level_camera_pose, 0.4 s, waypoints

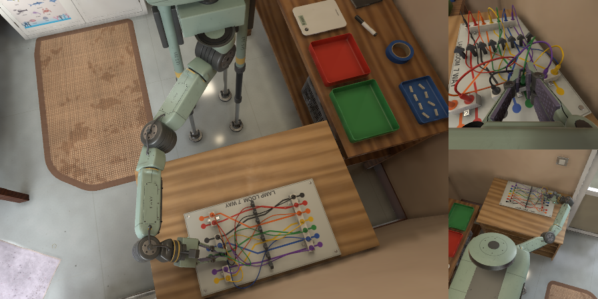R -16 971 -38, 86 50 -7, -9 0 -100, 9. Base. Camera 1038, 0 95 32, 100 0 0
R496743241586550493491500400009 B500500500

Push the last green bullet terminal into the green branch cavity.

R495742241586550493491500400023
